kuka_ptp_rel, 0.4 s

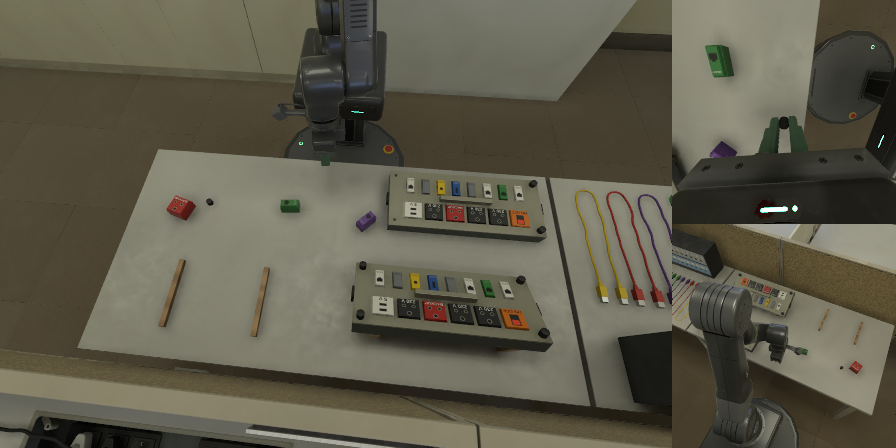R joints -11 30 119 -1 31 95, 384 -7 801, 0 -1 -100, -99 -13 0, 14. Torso joints 380. Base. Camera 843 76 1430, -41 -6 -91, -10 99 -2

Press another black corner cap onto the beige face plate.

PTP_REL {A1 -18.18, A2 1.83, A3 -3.76, A4 -0.58, A5 2.30, A6 1.42}
GRIP(0.0)
